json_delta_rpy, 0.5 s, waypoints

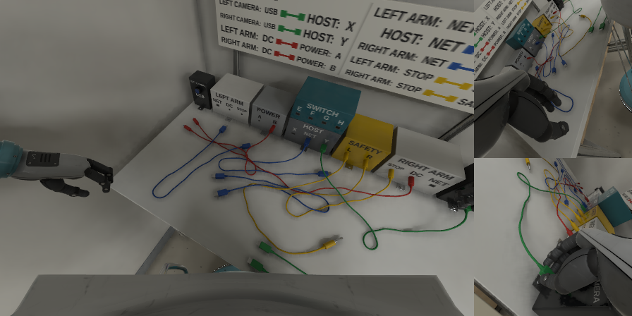R 310 -641 49, 9 -4 -99, 43 90 0, 11, tips 16 35 124, 24 62 126, 6 60 125. L 311 330 152, 0 0 -100, -42 91 0, 28, tips 15 -25 124, 24 -68 126, 6 -68 125. Base. Head 0 55. Camera 124 1 547, 57 0 -82, 0 -100 0

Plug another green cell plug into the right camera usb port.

{"right": {"position": {"x": 5.2, "y": -2.9, "z": -0.4}, "rotation": {"roll": -0.2, "pitch": -0.2, "yaw": -0.1}, "grip": 0.00, "thumb": {"thumb_x": 0.8, "thumb_y": 23.3, "thumb_z": -9.4}, "index": {"index_x": -2.0, "index_y": -12.2, "index_z": -4.1}, "middle": {"middle_x": -0.7, "middle_y": -12.0, "middle_z": -5.2}}, "left": {"position": {"x": 0.5, "y": 0.0, "z": 0.0}, "thumb": {"thumb_x": -0.2, "thumb_y": -0.1, "thumb_z": 0.0}, "index": {"index_x": -0.2, "index_y": -0.1, "index_z": -0.8}, "middle": {"middle_x": 0.8, "middle_y": -0.1, "middle_z": -0.1}}, "base": {"forward": 0.1, "left": -0.1, "turn_left": 0.0}}
